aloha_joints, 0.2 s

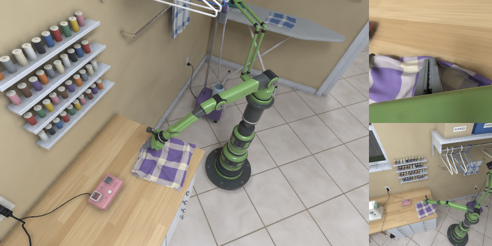R joints -7 92 27 -55 28 -124, 737 23 769, 70 -22 -68, -30 -95 0, 1. Camera 816 718 1866, -26 -56 -78, -94 35 6
[-0.129, 1.614, 0.467, -0.962, 0.487, -2.164, 0.01]

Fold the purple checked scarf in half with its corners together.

[-0.116, 1.638, 0.432, -0.964, 0.454, -2.178, 0.00]
